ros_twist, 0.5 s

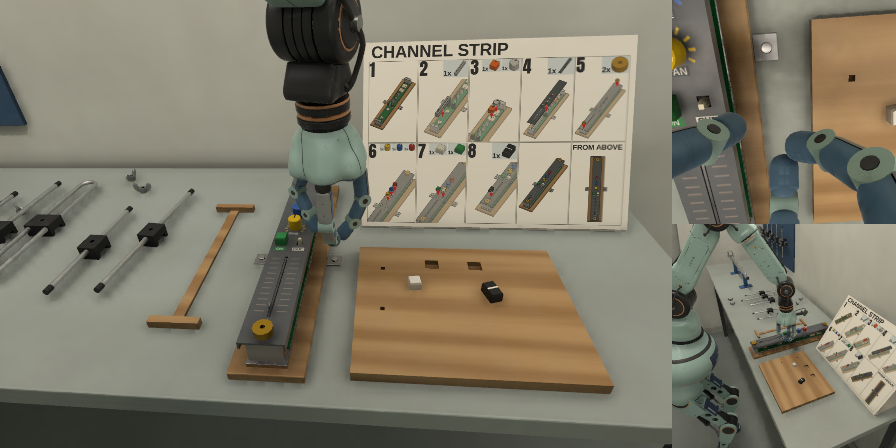R 415 -34 80, 2 -2 -100, -29 -96 1, 19, tips 0 -34 147, 8 5 147, -8 5 146. Base. Camera -7 -227 404, 76 34 -56, 38 -92 -5

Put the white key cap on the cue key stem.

twist: {linear: {x: 0.005, y: -0.081, z: -0.015}, angular: {x: 0.05, y: 0.02, z: -0.63}}
gripper: {position: 0.019}
thumb: {thumb_x: 0.000, thumb_y: 0.000, thumb_z: 0.000}
index: {index_x: 0.000, index_y: 0.000, index_z: 0.000}
middle: {middle_x: 0.000, middle_y: 0.000, middle_z: 0.000}
cmd_vel: {linear: {x: 0.000, y: 0.000}, angular: {z: 0.000}}
